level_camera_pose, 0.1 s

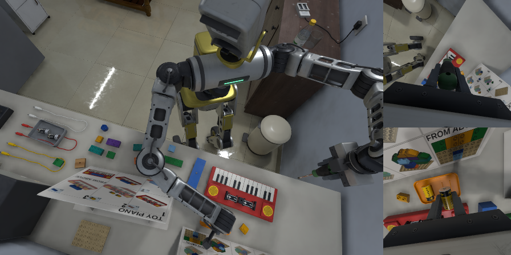R 136 861 -28, 0 100 0, -95 0 31, 24. L 457 585 116, 0 100 1, 9 1 -100, 33. Base. Camera 937, 5 92 40, 100 -6 0
R534715243500600500405500531024 L614646279500600501509501400033 B500500500

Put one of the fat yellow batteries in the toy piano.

R534713243500600500405500531000 L614646279500600501509501400023
